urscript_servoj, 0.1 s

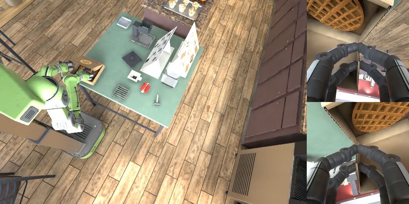R joints -35 -29 21 124 131 87 113, 448 -56 890, 75 5 -66, 14 96 24, 0, tips 18 -5 145, 18 5 145, -18 6 145, -18 -7 146. L joints -30 -37 24 127 128 86 117, 431 120 890, 75 7 -66, -29 93 -23, 0, tips 18 4 145, 18 -5 145, -18 -5 145, -18 8 146. Torso joints 689. Base. Camera -22 -723 2064, 38 7 -92, 43 -89 11
servoj([-0.6184, -0.5066, 0.3644, 2.1616, 2.2788, 1.5157, 1.9663]) # right
rq_move(255) # right
set_thumb([0.018, -0.005, 0.145]) # right
set_index([0.018, 0.005, 0.145]) # right
set_middle([-0.018, 0.006, 0.145]) # right
set_ring([-0.018, -0.007, 0.146]) # right
servoj([-0.5239, -0.6538, 0.4179, 2.2113, 2.2368, 1.4979, 2.0391]) # left
rq_move(255) # left
set_thumb([0.018, 0.004, 0.145]) # left
set_index([0.018, -0.005, 0.145]) # left
set_middle([-0.018, -0.005, 0.145]) # left
set_ring([-0.018, 0.008, 0.146]) # left
set_torso([0.689])
set_base([0.000, 0.000, 0.0000])

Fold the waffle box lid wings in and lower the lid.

servoj([-0.6565, -0.5390, 0.3041, 2.1736, 2.2609, 1.3761, 2.0908]) # right
set_thumb([0.018, 0.018, 0.131]) # right
set_index([0.018, -0.028, 0.122]) # right
set_middle([-0.018, -0.027, 0.122]) # right
set_ring([-0.018, 0.029, 0.122]) # right
servoj([-0.5742, -0.6758, 0.3496, 2.2147, 2.2012, 1.3662, 2.1813]) # left
set_thumb([0.018, -0.019, 0.131]) # left
set_index([0.018, 0.028, 0.122]) # left
set_middle([-0.018, 0.028, 0.122]) # left
set_ring([-0.018, -0.028, 0.122]) # left
set_base([0.000, 0.000, 0.0001])
